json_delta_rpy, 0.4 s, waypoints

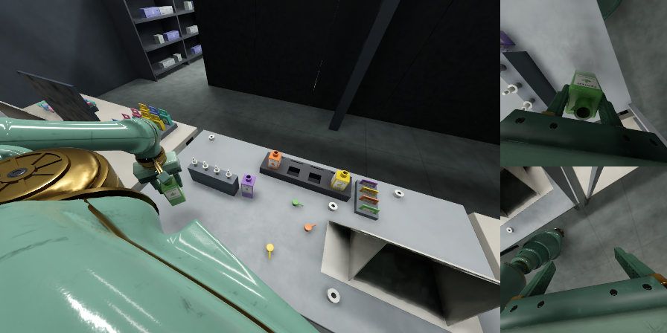R 200 -583 439, 0 0 -100, 0 -100 0, 110. L 181 449 181, 0 0 -100, -91 42 0, 50. Base. Head 39 49. Camera 106 50 635, 51 42 -75, 63 -77 0

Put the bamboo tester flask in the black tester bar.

{"right": {"position": {"x": 0.2, "y": -1.0, "z": -0.6}, "rotation": {"roll": 0.0, "pitch": -0.1, "yaw": 0.0}}, "left": {"position": {"x": 0.1, "y": -0.2, "z": 0.2}, "rotation": {"roll": 0.0, "pitch": -0.1, "yaw": 0.0}, "grip": 0.36}, "base": {"forward": 9.6, "left": -29.4, "turn_left": -6.3}, "head": {"pan": -0.1, "tilt": -0.1}}
